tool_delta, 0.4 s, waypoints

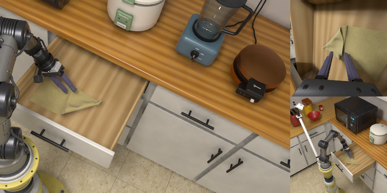R -54 1097 660, 57 80 -18, -78 60 20, 36. Camera 1871, 20 84 51, 97 -23 0

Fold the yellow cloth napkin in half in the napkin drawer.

R499506501506504509500
